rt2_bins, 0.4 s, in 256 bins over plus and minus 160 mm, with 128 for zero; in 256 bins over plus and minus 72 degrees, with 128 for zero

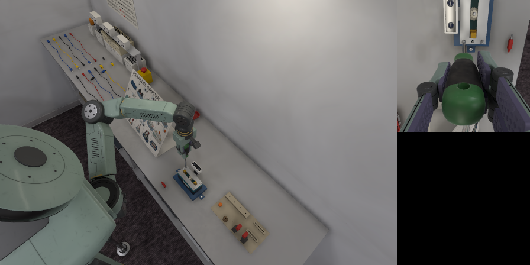R 601 -34 229, 0 0 -100, -100 10 0, 30. Base. Camera 232 -424 1094, 45 39 -81, 68 -73 3

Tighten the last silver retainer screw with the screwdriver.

0 128 128 128 128 128 208 254 128 128 128
